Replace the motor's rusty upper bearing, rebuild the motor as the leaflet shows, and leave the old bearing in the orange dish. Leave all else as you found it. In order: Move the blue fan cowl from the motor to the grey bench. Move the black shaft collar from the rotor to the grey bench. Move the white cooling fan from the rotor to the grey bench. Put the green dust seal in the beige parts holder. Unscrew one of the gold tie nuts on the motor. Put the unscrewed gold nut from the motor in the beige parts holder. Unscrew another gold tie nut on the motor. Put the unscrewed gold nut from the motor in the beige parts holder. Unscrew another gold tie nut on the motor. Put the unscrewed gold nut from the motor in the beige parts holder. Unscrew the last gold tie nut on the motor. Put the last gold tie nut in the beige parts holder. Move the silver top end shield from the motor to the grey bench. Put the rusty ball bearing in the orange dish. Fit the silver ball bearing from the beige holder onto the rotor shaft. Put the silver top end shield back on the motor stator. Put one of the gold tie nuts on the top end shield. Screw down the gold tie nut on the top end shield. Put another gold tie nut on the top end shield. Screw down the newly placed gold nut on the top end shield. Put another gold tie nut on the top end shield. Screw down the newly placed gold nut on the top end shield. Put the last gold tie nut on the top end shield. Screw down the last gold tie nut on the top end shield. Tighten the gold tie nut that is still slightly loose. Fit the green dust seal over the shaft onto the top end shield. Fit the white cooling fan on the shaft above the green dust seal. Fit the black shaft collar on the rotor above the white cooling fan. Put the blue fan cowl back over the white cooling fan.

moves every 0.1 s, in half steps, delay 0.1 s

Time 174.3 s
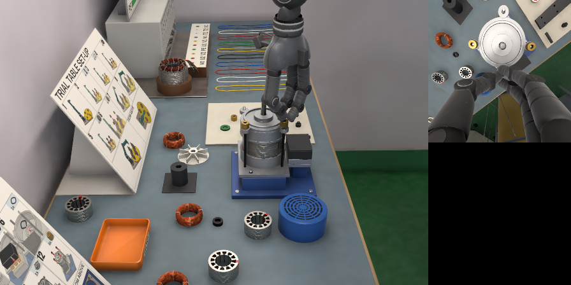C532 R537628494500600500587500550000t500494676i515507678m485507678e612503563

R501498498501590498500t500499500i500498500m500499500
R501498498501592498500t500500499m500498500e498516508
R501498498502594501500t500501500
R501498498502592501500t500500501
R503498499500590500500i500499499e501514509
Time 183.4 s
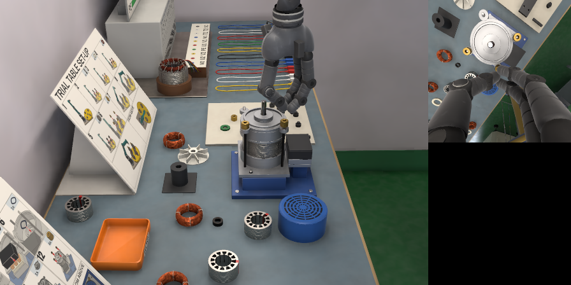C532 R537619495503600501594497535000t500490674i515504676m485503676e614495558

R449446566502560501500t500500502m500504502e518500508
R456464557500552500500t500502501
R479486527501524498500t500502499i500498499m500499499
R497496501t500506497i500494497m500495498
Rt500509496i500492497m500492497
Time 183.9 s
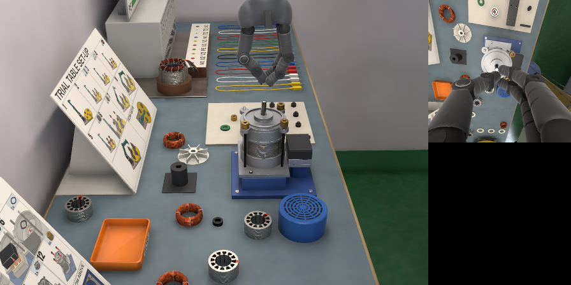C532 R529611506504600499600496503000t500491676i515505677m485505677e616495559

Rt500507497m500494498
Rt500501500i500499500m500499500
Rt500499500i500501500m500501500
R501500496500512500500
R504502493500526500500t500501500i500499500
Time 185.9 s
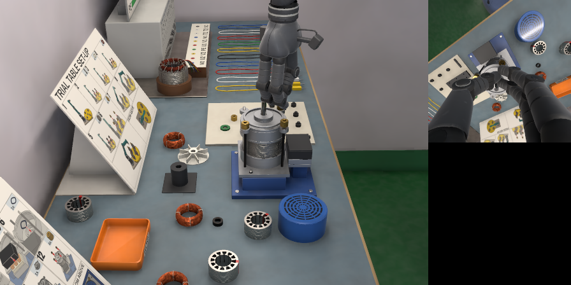C532 R535622497499600499426499432000t500491676i515505678m485505678e613510568

R509512486500588500500e493520508
R511512487501584498500e494506500
R509510486501580498500e499484491
R508506488500568500500e501488492
R506504489500544500500e501504503
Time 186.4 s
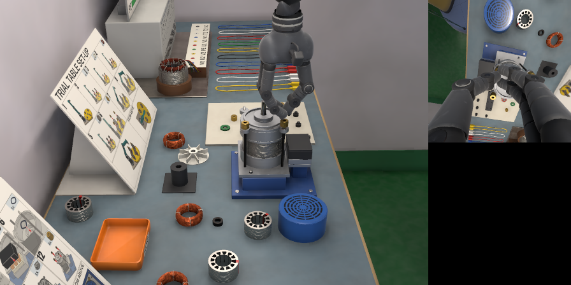C532 R537626494500600500400500503000t500491676i515505678m485505678e612509567

R504502495500524500500e500510506
R503500499500510500500
hold
R501498496500500500500
hold
hold
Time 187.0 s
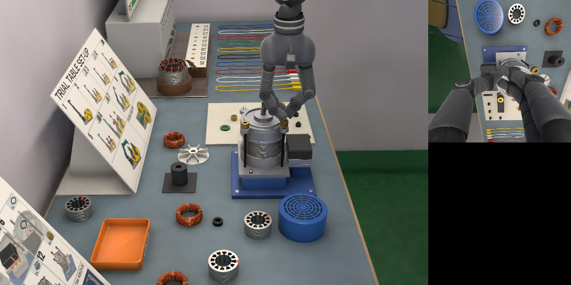C532 R538627494500600500401500514000t500491676i515505678m485505678e611510567

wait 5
R503502497
R505508497
R503512497
R501514496500498500500
R501510496500488500500
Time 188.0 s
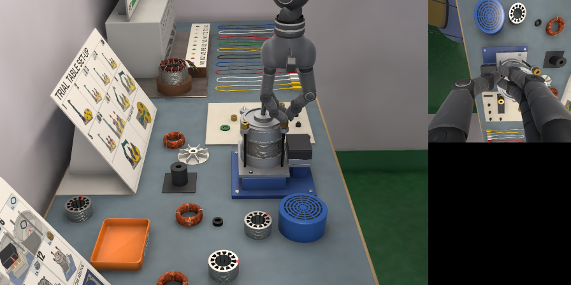C532 R538629494500600500401500514000t500491676i515505678m485505678e610511568

R501508498500474500500t500502499i500498499m500498499
R501508498500446500500t500504498i500496498m500496498e502500501
R500508500499420502500t500505498i500495498m500496498e505494497
R500506500499408502500e504496499
R498506499500406500500
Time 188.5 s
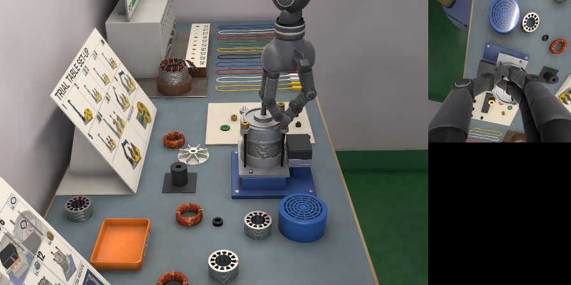C532 R538630494500600500406500466000t500493674i515504677m485504677e611509567

R498506499500406500500e501498498
R498506499499406502500
R499506497499406502500e503496499
R497506497500404500500
R497506497500404500500e499494496
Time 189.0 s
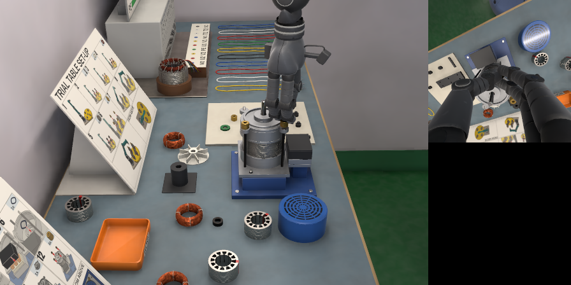C532 R538630495500600500467500405000t500493674i515504677m485504677e611506565

R497506497499406502500
R499506496497406501500e503496499
R499506496498404499500
R499508496500406500500e497494495
R500506494500406500500e498494493
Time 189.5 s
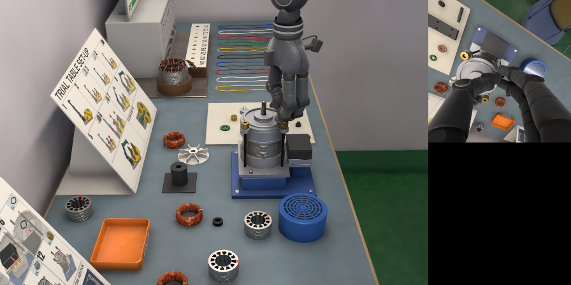C532 R537630495500600500554500416000t500494674i515504677m485504677e611502562

R500506494498404499500
R502506494498406499500e501496496
R502506494498406499500
R502506492500404500500e499492496
R504506495500404500500e500490494
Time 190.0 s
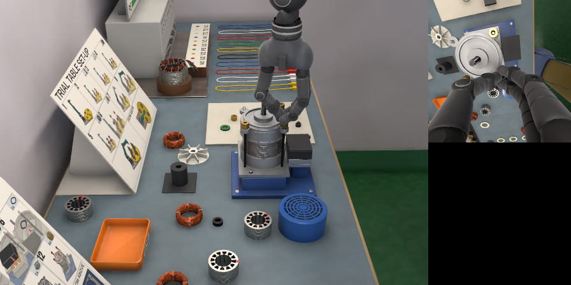C532 R537630494500600500599500489000t500493674i515504677m485504677e611499560

R506506496500406500500
R506506496498406499500e501494496
R505506497498404499500
R507504498500404500500e500492494
R507504498500406500500
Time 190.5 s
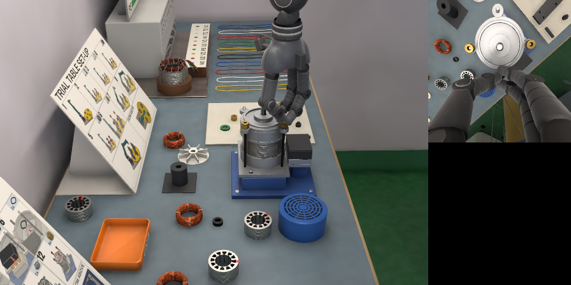C532 R537630493499600500570501571000t500494674i515504677m485502676e612495557

R504506499501406498500e498492493
R504506499501404498500
R504506499500404500500e499490491
R504506499500406500500
R504504501502424501500
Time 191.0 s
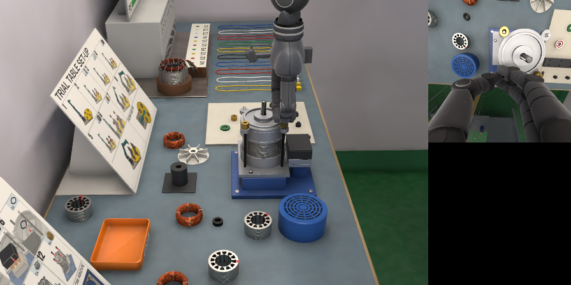C532 R537630493500600500488500599000t500494674i515504677m485502676e612491554

R502506501500462500500
R502506501
hold
hold
R502492501t500502500i500498499m500499500e501512509
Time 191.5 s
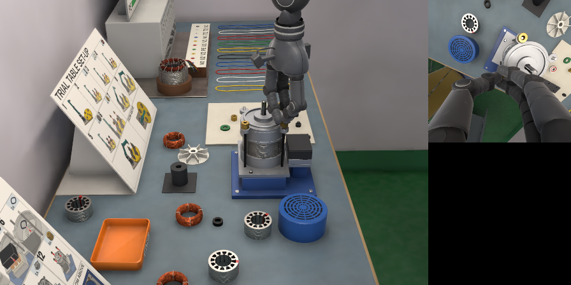C532 R538630493500600499463501593000t500494674i515504677m485503676e613491554

R502480501502506501500t500495501i500505500m500506501e504530527
R501482498502538501500t500487502i500514501m500514501e499554544
R501490496502572501500t500484502i500517501m500517501e493548534
R499496496501588498500e493530517
R498496493501592498500
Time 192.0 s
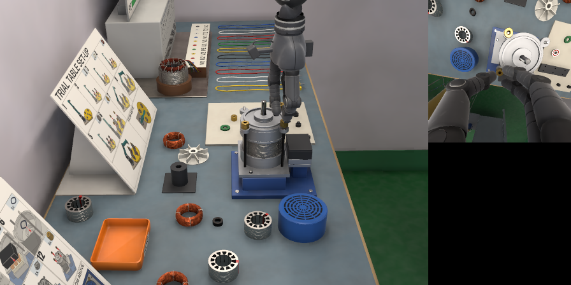C532 R538627494500600500508500600018t500479676i515519678m485519678e613500561

R499498496502592501500e497518510
R499498497502590501500
R500498500500590500500e499516510
R500500500500590500500
R501500498502588501500
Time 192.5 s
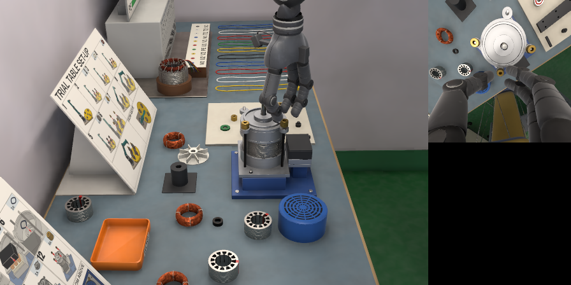C532 R537627494500600500582500557022t500477676i515522678m485521678e612504564

R501500496503584499500e496512507
R505502491501552496500
R509502484502518494500
R506502487502502494500
hold
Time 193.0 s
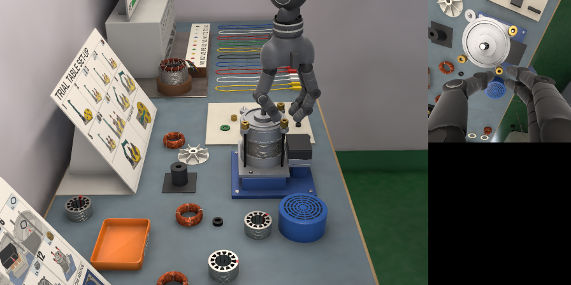C532 R538628492503600501598497520022t500477676i515522678m485521678e609505562

hold
hold
hold
R504508495
R504516495
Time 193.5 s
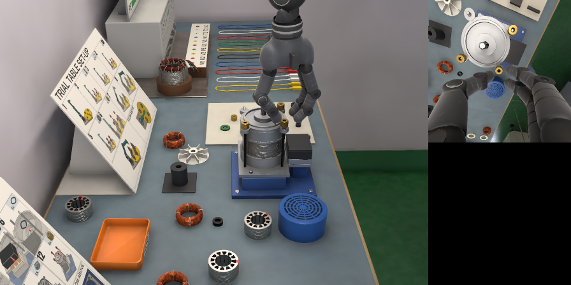C532 R538629492504600501598496521022t500477676i515522678m485521678e608505563

R503518497
R501514496
R501506496
hold
hold
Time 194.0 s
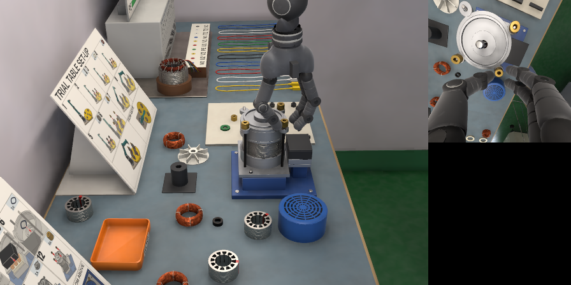C532 R539632492504600501598496521022t500477676i515522678m485521678e607507563

hold
Rt500504500i500495500m500496500
Rt500505500i500494500m500495500
hold
Rt500505500i500494500m500495500
Rt500499500i500494500m500495500
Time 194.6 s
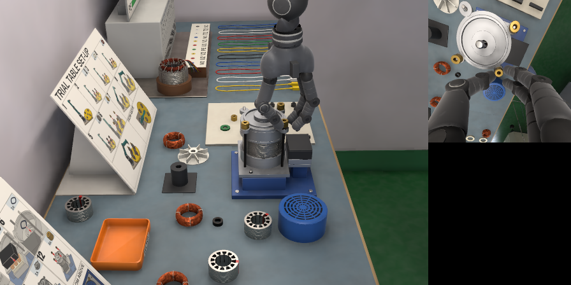C532 R538632492504600501598496521012t500482677i515516678m485516678e607507563

Rt500499500i500494500m500495500
Ri500499499m500495500
Rm500495500
Rm500495500
Rt500505499i500494499m500498499
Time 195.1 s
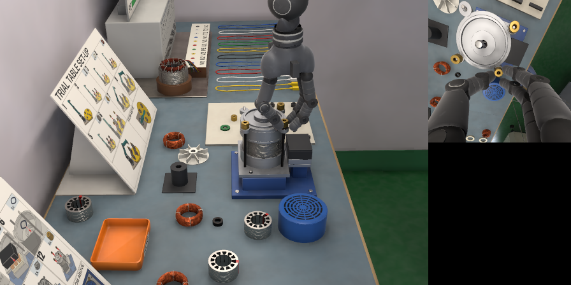C532 R539632492504600501598496521009t500480677i515514678m485509678e607507563

Rt500509496i500491497m500497497
Rt500512495i500488496m500495496
hold
R503496499500494500500m500497499
R503496499500488500500i500488495
R503496497500484500500
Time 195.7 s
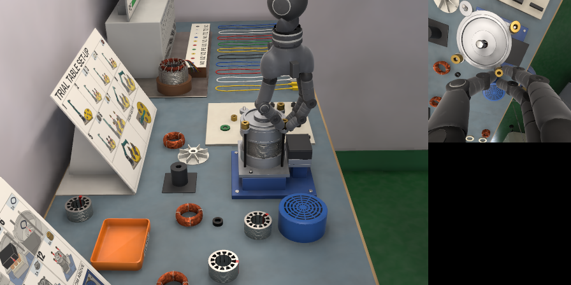C532 R538632492504600501597496524003t500483676i515513678m485503674e607507563

R503494497502482501500
R503494499501482503500t500508497i500489496m500501501e504494499
R503494499499482502500t500509497i500488496m500500501
R503494499500484500500t500510496i500487495m500499500
R503492499500486500500
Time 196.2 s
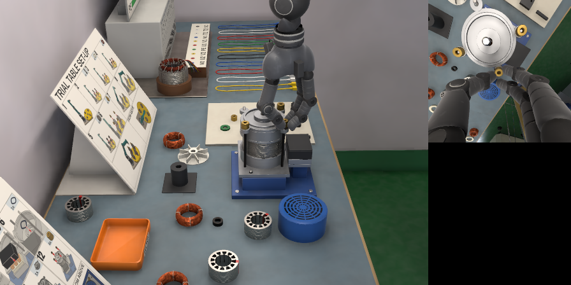C532 R539632492503600501592497539003t500483676i515513679m485503675e607506562

R501486498t500511496
R501480498
R501470496t500505499i500489496m500502501
R501460498t500502500i500491497m500504502
R491448508500510500500e522478497
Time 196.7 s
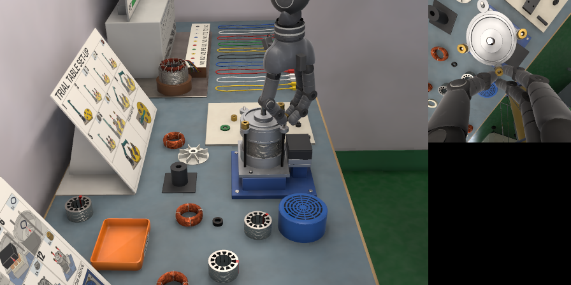C532 R539627492503600501590497543002t500483676i515514679m485503675e610503562

R480438523500524500500e527476496
R464438545501542498500t500504498
R451442566503560499500
R438458581502570501500t500506497i500491496m500500499
R434478586502574501500t500507498i500490496m500499499e497516510
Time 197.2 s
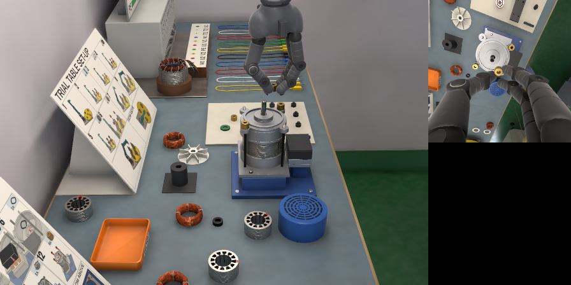C532 R530611505504600500600496507005t500482676i515513679m485506677e616500563

R435510584502578501500t500508497i500489495m500498499e484528512
R442542576502578501500t500509497i500488495m500497499e474546517
R452572564504576501500i500487495m500497499
R459590554504574501500t500510496i500486494m500497499
R463596549502572501500
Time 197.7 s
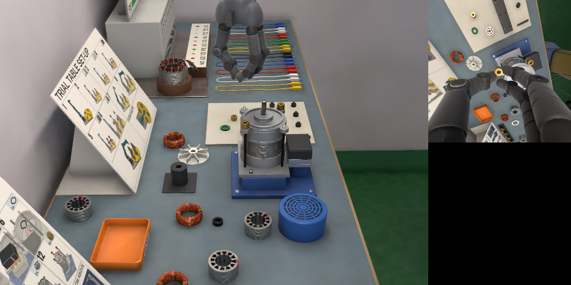C532 R514622527504600497578495438002t500483676i515513679m485503675e609513568

R466598548502572501500e474574523
R464600547503574503500e474576521
R464596545503572503500e475576519
R467594544503568503500e474576515
R471588539503562503500e477570512
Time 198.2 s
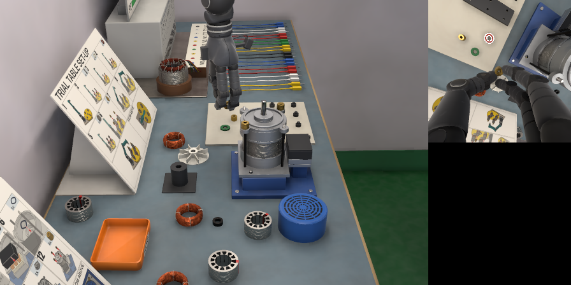C532 R504649541502600496520495402001t500484676i515513679m485502675e602532573

R476578528501550503500
R484564518501534503500
R493552508501518503500
R498540499
R501524496
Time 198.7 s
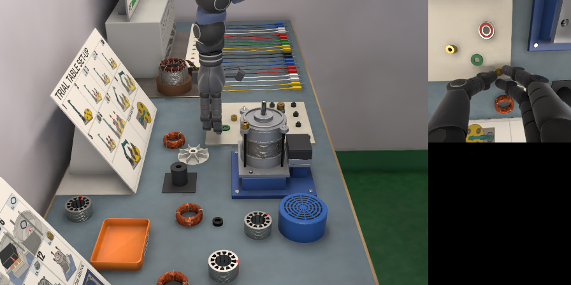C532 R498668548500600496485496401001t500484676i515513679m485501675e598545574

R503514497t500505498i500488495m500503501
R501506496t500502499i500491496m500505502
Ri500490496
Rt500504499i500489496m500501501
Rt500506498i500488495m500499499
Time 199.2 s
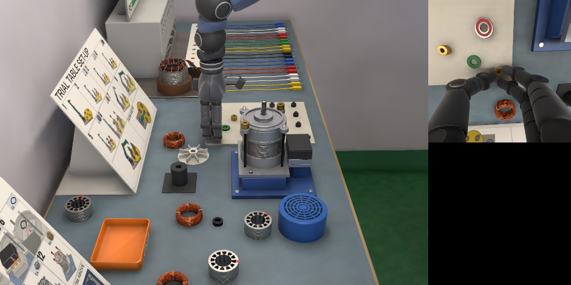C532 R499671548499600496486496401004t500483676i515513679m485505676e598546575

Rt500505498i500491496
Rt500502500i500497499m500500499
Rt500499500i500501500m500502501
Rt500497500i500502500m500504501
Rt500496500i500503500m500505501
Rt500495500i500504500m500505500
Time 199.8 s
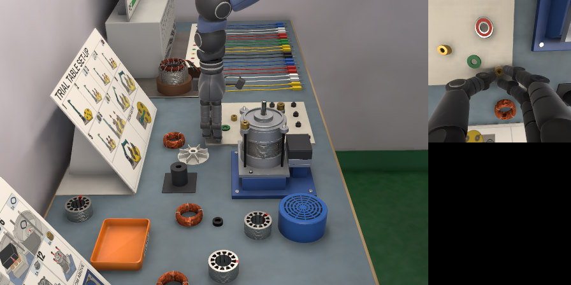C532 R498671548499600496486496401006t500482675i515514678m485507676e598546575

Rt500491501i500509500m500512501
Rt500490502i500510500m500511502
Rt500490502i500509500m500509502
Rt500491502i500502500m500505501
R503500499t500492502i500498500
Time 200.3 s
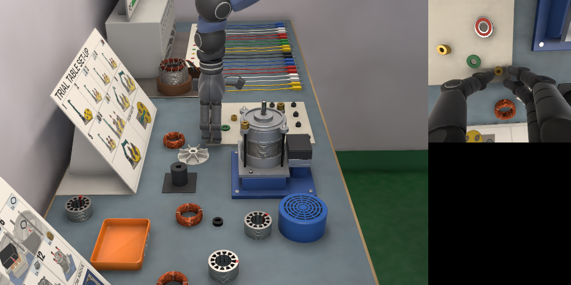C532 R498671548499600497486496401025t500475675i515525678m485520678e598546575

R503496499t500493502
R503490499
R501478498i500499500
R502464494500502500500t500503500e499482496
R506444481501518498500t500508499
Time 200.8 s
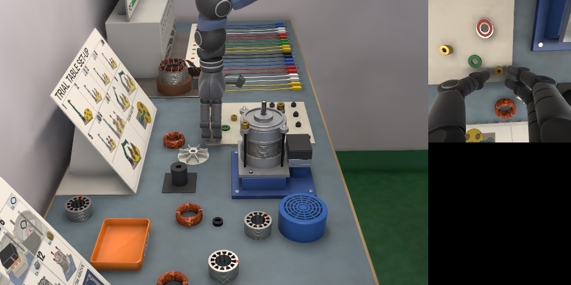C532 R498668548499600496486496401031t500468677i515522678m485521678e599543575

R512428464501536498500t500508499
R517416449502552501500
R522410440503564499500t500503500e512464495
R522410438501568498500e504440480
R521410433501568498500e503422472
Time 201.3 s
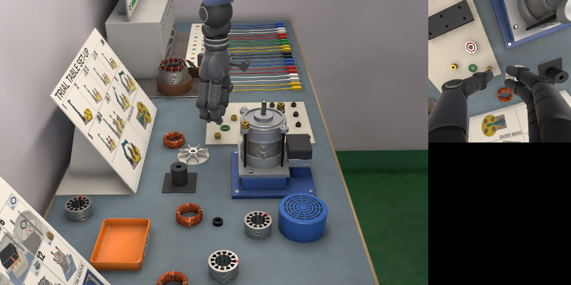C532 R503647536498600498444497417023t500476677i515522678m485521678e603532573

R522410431501570496500e502424469
R523418430501570496500e500430468
R525442422499568497500e495444469
R529464415499564497500e488472477
R530480413499562497500e483484480
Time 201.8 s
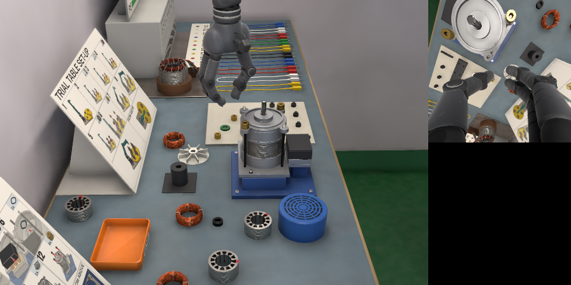C532 R509627517498600500405498469022t500477677i515522678m485521678e603514565

R529492417499556497500e482474471
R526496424499548497500e481480475
R520496439499538497500e483498486
R515498459498526499500
R510500474498516499500
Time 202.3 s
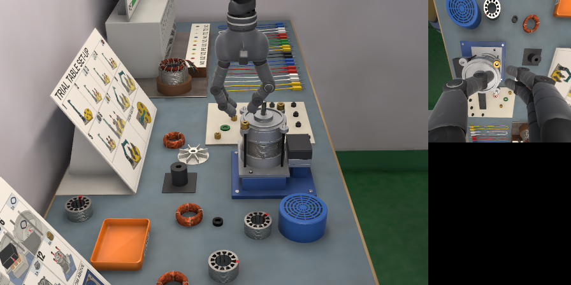C532 R515626497500600500401500515022t500477677i515522678m485521678e599510560

R505498485500508500500
hold
hold
hold
Rt500505500i500495500m500495500
